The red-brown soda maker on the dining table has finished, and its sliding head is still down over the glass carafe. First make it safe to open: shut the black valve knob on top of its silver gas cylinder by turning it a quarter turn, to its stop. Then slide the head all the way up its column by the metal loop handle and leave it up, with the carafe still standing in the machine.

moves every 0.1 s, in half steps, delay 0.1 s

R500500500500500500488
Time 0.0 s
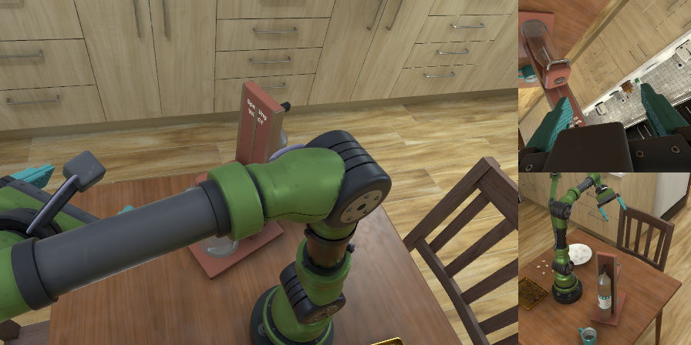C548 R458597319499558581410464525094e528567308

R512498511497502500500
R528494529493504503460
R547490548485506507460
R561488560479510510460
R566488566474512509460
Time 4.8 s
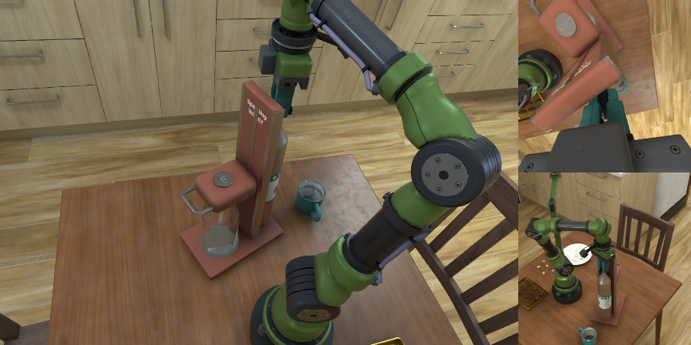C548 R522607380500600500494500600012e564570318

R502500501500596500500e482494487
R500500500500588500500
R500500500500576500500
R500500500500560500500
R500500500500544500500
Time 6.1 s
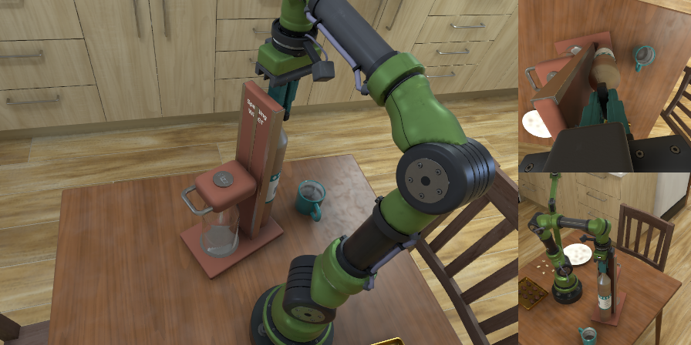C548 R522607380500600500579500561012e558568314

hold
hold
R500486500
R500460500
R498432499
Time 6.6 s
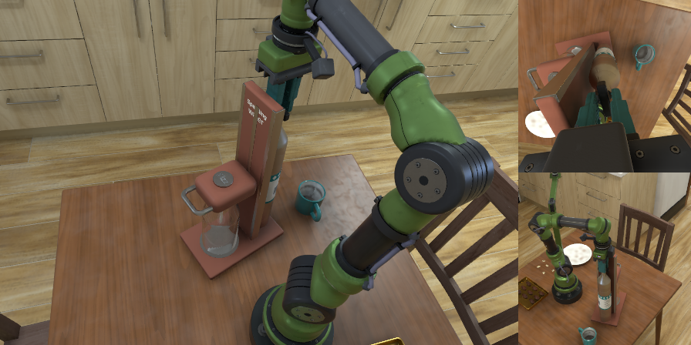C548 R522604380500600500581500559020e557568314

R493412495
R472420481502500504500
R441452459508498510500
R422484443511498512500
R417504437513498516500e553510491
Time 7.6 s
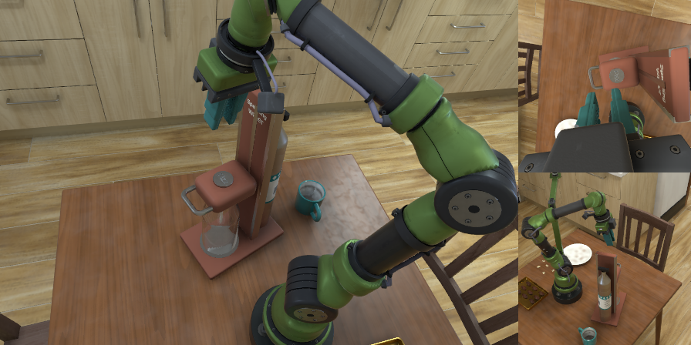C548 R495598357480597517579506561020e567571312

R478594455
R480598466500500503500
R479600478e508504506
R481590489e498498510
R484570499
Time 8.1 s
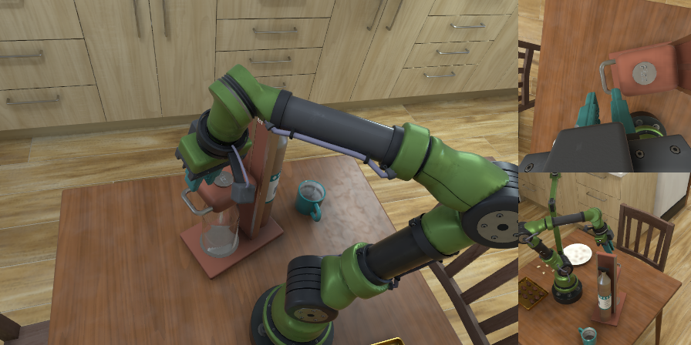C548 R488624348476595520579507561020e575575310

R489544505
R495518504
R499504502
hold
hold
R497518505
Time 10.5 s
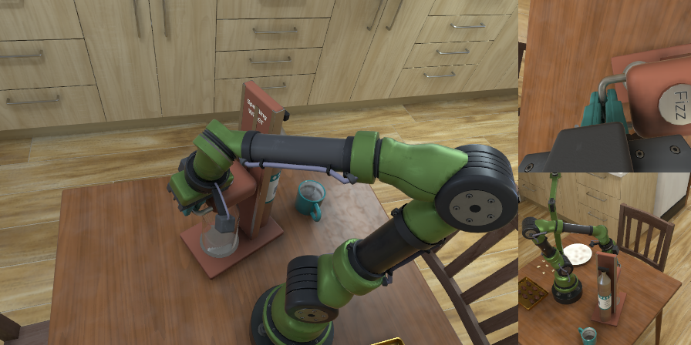C548 R484646352476595520578507562010e567571312

R500440500
R500428500
R500418500
R500418500e505502503
R500424500
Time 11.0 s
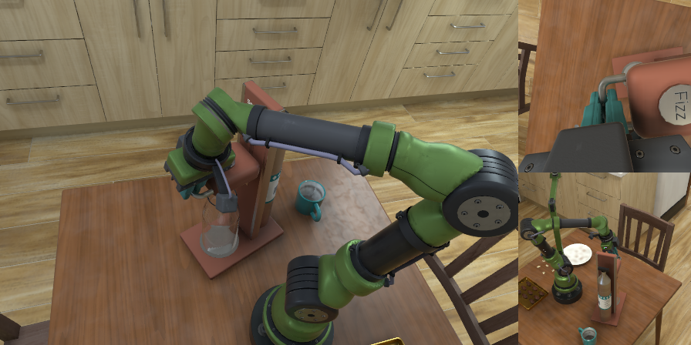C548 R484631352476595519578507563010e569572311

R500432500
R500450500
R500466500
R500476500
R500482500
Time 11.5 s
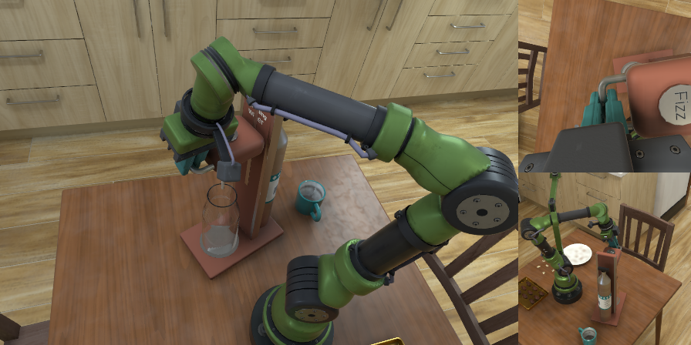C548 R484616351477595519578507563010e569572312

R500490500
R500492500
hold
hold
R499496502500504503515
R499496502500504503511
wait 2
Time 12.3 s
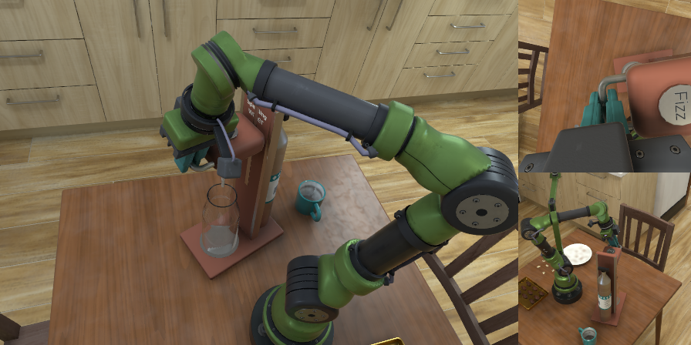C548 R483614352476595519578507562018e569572312

hold
R501504498
R505490496
R509468491
R509444484500500500525
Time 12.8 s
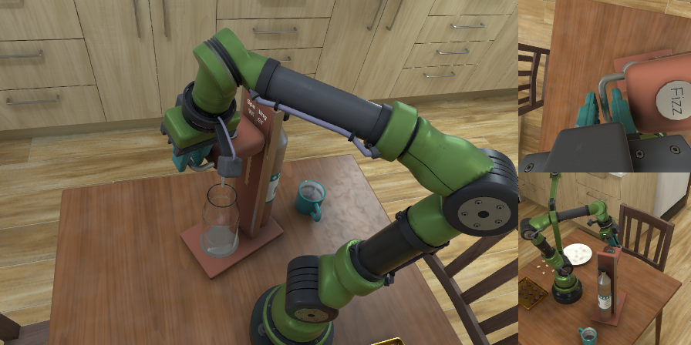C548 R484612351476595520579508561021e569572312

R506424475
R501426471500500500540
R495442472500500500540
R494464481498500499534
hold
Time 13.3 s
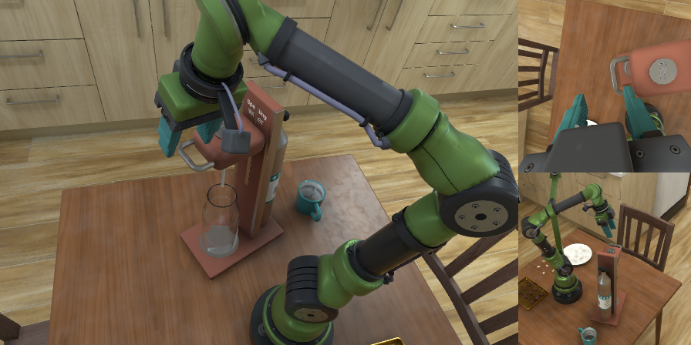C548 R485595344475595520579508561058e567571311

R498498499500500500500
hold
hold
hold
hold
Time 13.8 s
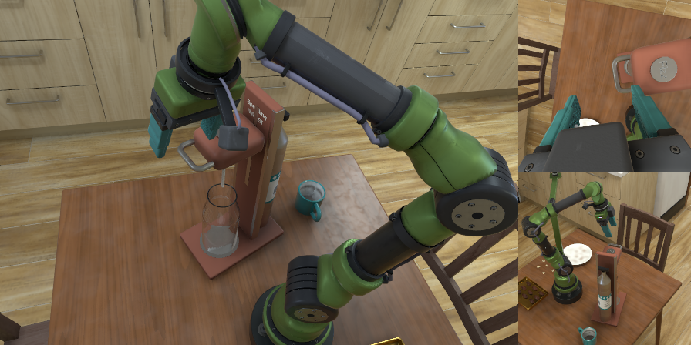C548 R484594344476595519579508561070e566571311

hold
hold
hold
hold
hold
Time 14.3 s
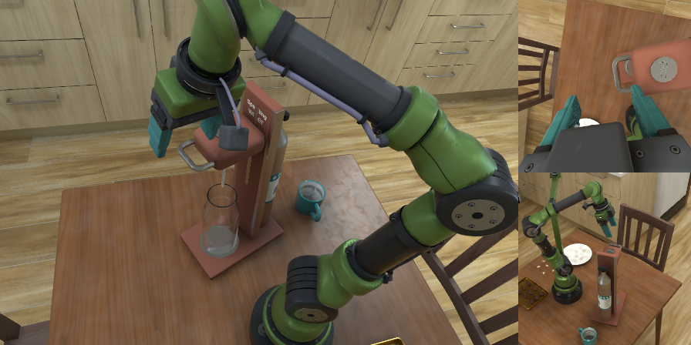C548 R484594344476595519579508561070e566571311

done
